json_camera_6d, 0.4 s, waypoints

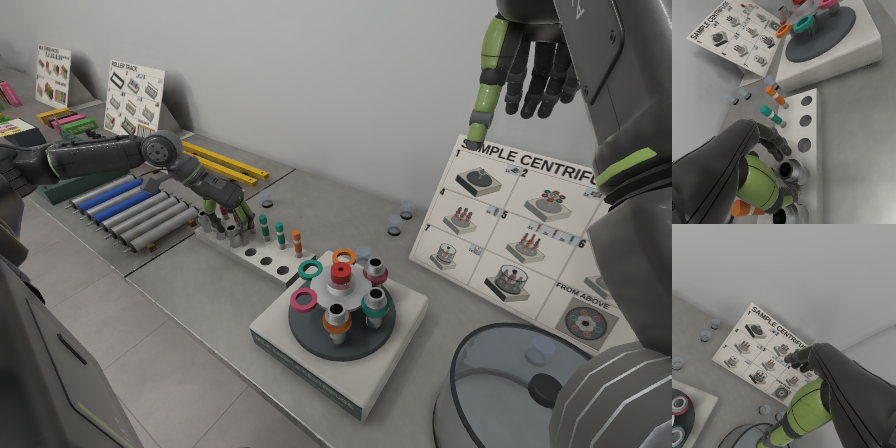R 171 -109 334, 3 78 62, 67 -48 57, 96, tips 15 -12 123, 21 106 124, 4 106 125, -13 107 122, -28 104 102. L -245 11 753, 3 78 62, -100 -3 9, 36, tips 15 -21 124, 23 -72 125, 6 -72 125, -10 -40 66, -22 -39 59. Base. Camera 550, -3 -78 -62
{"right": {"position": [0.171, -0.109, 0.334], "rotation": [-0.742, -0.402, 0.537, 0.670, -0.475, 0.570], "gripper": 0.096, "thumb": [0.015, -0.012, 0.123], "index": [0.021, 0.106, 0.124], "middle": [0.004, 0.106, 0.125], "ring": [-0.013, 0.107, 0.122], "little": [-0.028, 0.104, 0.102]}, "left": {"position": [-0.245, 0.011, 0.753], "rotation": [-0.088, 0.621, -0.779, -0.996, -0.033, 0.086], "gripper": 0.036, "thumb": [0.015, -0.021, 0.124], "index": [0.023, -0.072, 0.125], "middle": [0.006, -0.072, 0.125], "ring": [-0.010, -0.040, 0.066], "little": [-0.022, -0.039, 0.059]}, "base": [0.000, 0.000, 0.000]}

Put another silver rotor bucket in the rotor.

{"right": {"position": [0.171, -0.109, 0.334], "rotation": [-0.742, -0.402, 0.537, 0.670, -0.475, 0.570], "gripper": 0.096, "thumb": [0.015, -0.012, 0.123], "index": [0.021, 0.106, 0.124], "middle": [0.004, 0.106, 0.125], "ring": [-0.013, 0.107, 0.122], "little": [-0.028, 0.104, 0.102]}, "left": {"position": [-0.245, 0.011, 0.753], "rotation": [-0.088, 0.622, -0.778, -0.996, -0.033, 0.086], "gripper": 0.026, "thumb": [0.015, -0.026, 0.124], "index": [0.023, -0.067, 0.125], "middle": [0.006, -0.067, 0.125], "ring": [-0.010, -0.040, 0.066], "little": [-0.022, -0.039, 0.059]}, "base": [0.000, 0.000, 0.000]}
